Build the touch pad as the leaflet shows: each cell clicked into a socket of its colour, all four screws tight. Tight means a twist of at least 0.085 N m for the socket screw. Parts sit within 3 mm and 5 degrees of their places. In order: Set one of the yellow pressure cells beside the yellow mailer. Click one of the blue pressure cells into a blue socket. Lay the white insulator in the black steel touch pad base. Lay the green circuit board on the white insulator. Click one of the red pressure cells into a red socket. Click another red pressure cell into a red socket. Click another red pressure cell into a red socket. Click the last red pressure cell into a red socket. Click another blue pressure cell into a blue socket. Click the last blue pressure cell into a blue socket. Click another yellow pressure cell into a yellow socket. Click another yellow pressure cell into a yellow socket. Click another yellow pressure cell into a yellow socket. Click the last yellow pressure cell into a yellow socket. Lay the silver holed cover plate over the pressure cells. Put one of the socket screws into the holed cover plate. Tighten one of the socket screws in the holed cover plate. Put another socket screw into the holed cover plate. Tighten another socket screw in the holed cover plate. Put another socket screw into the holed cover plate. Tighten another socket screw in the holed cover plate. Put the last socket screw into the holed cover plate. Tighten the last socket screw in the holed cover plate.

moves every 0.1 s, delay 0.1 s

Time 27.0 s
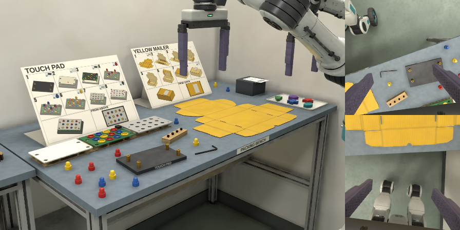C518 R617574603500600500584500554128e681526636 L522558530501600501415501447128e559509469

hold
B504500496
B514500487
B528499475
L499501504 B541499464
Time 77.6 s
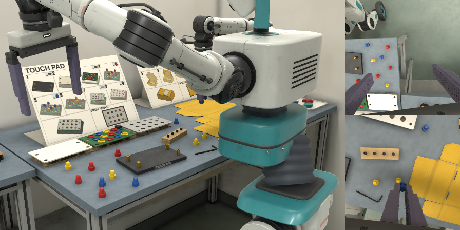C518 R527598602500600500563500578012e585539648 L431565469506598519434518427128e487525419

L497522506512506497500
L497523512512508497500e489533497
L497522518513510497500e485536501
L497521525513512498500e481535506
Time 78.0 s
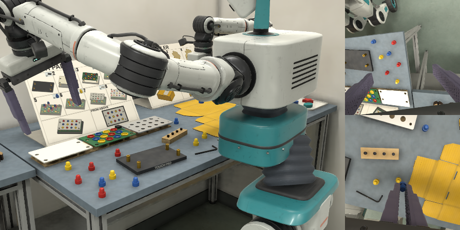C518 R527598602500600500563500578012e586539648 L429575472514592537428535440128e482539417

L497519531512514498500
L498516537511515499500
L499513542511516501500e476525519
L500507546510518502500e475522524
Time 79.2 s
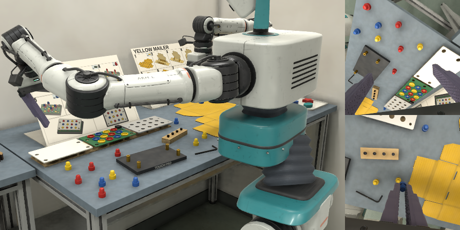C518 R527598602500600501563500578012e585538648 L422591525530591527406524523128e452550458

L486495521491516516500e494479531
L487491517492514514500e496478528
L487489513492512512500
L488489510493510511500e500482519
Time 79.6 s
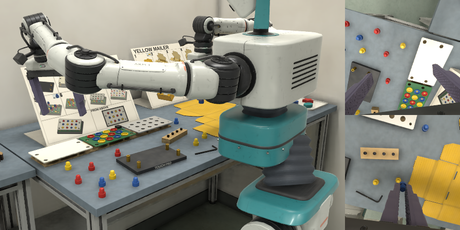C518 R527598602500600501563500578012e585538648 L416588534514599509410508543128e450541471

L490491507494507509500
L493492505496505507500
L496495503497503505500e502492505
L498497501
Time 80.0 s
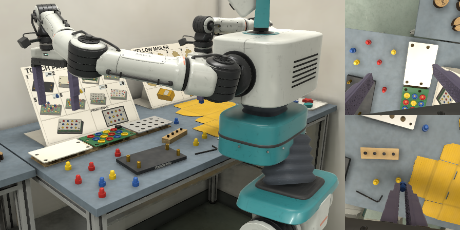C518 R527598602500600500563500578012e585538648 L412585536503600501414502551128e451537475

hold
hold
hold
L499504502500502500500
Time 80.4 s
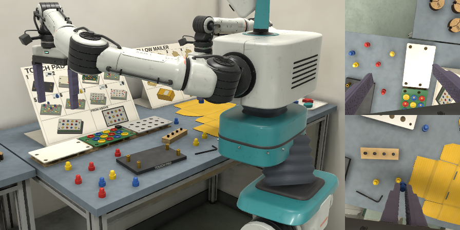C518 R527598602500600501563500578012e586538648 L412584537501600499415501552128e451536476

L497509506500503500500
L494517511500506500500
L491525516500509500500
L490531521501511500500
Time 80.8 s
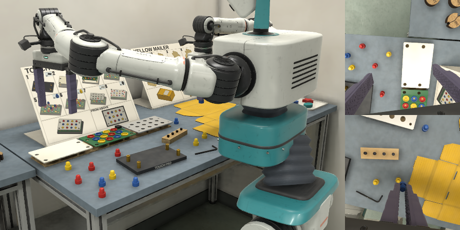C518 R527598602500600501563500578012e586538648 L409591541501600499420501560128e450539481

L491534523501511500500
L491536521500510500500
L492537518500508501500
L494536514500504501500
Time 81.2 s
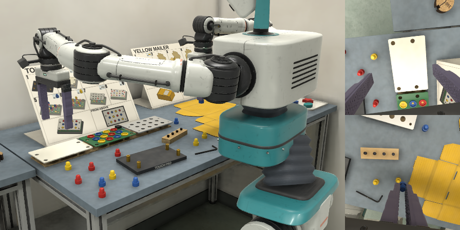C518 R527598602500600501563500578012e585538648 L405607551501600499430501571128e450546491

L497532510e501511511
L499522506
L499513503501501501500
L499506501
